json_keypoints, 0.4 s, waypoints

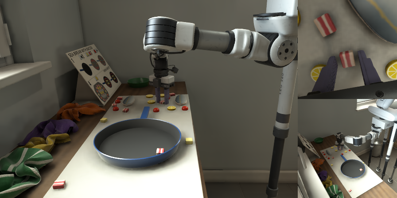R 614 -258 25, 0 0 -100, -83 55 0, 37. Base. Camera 538 806 391, 12 -94 -31, -99 -11 -6
{"arm": {"points": [614.2, -258.0, 145.5, 637.5, -273.7, 25.4, 590.4, -242.4, 25.5]}, "base": [0.0, 0.0, 0.000]}

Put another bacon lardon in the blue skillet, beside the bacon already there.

{"arm": {"points": [614.2, -257.1, 148.4, 630.0, -267.8, 28.4, 597.9, -246.4, 28.5]}, "base": [-0.1, -0.1, 0.000]}
